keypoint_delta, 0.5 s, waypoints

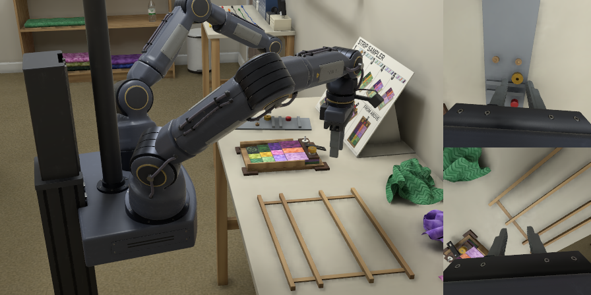R 279 613 1264, 0 100 0, -41 0 -91, 37. L 153 726 1832, 0 100 0, 4 0 100, 34. Base. Camera 1629, -1 43 90, 100 1 0

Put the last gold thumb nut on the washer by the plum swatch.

L499524500500501484502501514 B500500500
